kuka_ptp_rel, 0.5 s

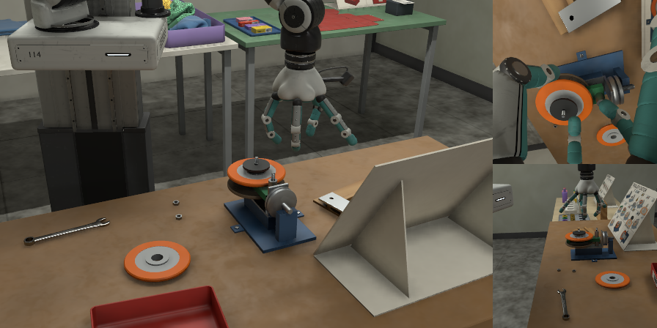R joints -61 42 91 0 46 107, 343 520 180, 0 1 -100, 70 -72 -1, 66, tips 0 -41 147, 110 -36 132, 24 33 146, -24 33 146, -113 -36 129. Torso joints 861. Camera 1439 381 664, -89 3 -45, 3 100 1

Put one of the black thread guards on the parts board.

PTP_REL {A1 2.81, A2 -6.15, A3 13.47, A4 -0.37, A5 -7.30, A6 -5.15}
GRIP(69.2)
SET_thumb({thumb_x 0.0, thumb_y -1.2, thumb_z 0.0})
SET_index({index_x 0.9, index_y -0.4, index_z -1.7})
SET_middle({middle_x 1.0, middle_y 1.0, middle_z 0.1})
SET_ring({ring_x -0.5, ring_y 1.2, ring_z 0.1})
